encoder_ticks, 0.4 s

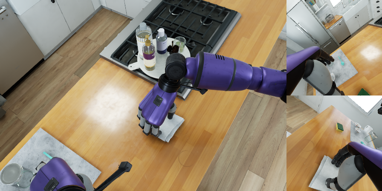R joints 61 29 -52 65 81 -81 -57, 863 -290 42, -2 -14 -99, 15 98 -14, 69, tips 26 35 218, 37 130 219, 7 130 219, -22 130 212, -48 133 191. L joints 65 12 -38 88 26 -102 38, 906 142 312, 0 0 -100, -100 0 0, 168, tips 26 18 216, 37 -182 218, 7 -183 219, -22 -184 213, -49 -181 180. Torso joints 606. Camera 615 90 1060, 35 -38 -85, -82 -57 -9
2740,2373,1461,2786,2965,1127,1402,69,26,35,218,37,130,219,7,130,219,-22,130,212,-48,133,191,2785,2186,1610,3052,2341,889,2479,168,26,18,216,37,-182,218,7,-183,219,-22,-184,213,-49,-181,180,606

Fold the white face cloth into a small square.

2742,2375,1458,2784,2962,1121,1402,83,26,28,218,37,139,219,6,140,220,-22,137,212,-48,140,191,2785,2186,1610,3051,2341,889,2479,168,26,18,216,37,-182,218,7,-183,219,-22,-184,213,-49,-181,180,606
